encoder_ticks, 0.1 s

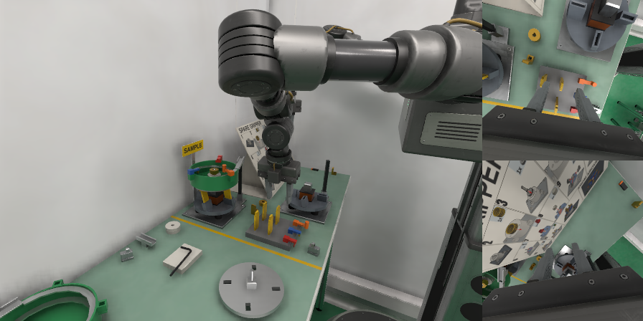R joints 112 11 -113 98 -69 19 34, 522 -96 243, 1 0 -100, -61 -79 0, 36. L joints 94 41 -115 125 -58 -9 82, 412 216 106, 1 -20 -98, -100 -4 0, 50. Torso joints 827. Base. Camera 183 844 442, 47 -82 -32, -86 -50 1
3324,2176,765,3162,1263,2261,2432,36,3119,2516,735,3472,1392,1951,2977,50,827,0,0,2048

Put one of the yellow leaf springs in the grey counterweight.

3324,2176,765,3163,1263,2261,2432,36,3114,2516,734,3469,1394,1947,2973,50,827,0,0,2048
